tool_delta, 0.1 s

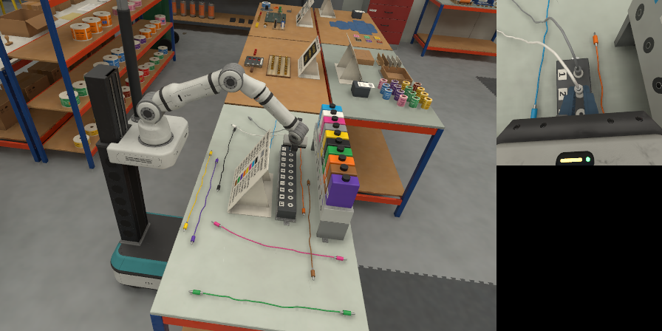R 290 962 1375, 6 81 58, 99 0 -11, 13. Base. Camera 1066, 4 62 78, 100 -7 0

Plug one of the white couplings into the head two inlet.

R498500504500500500487 B500500500
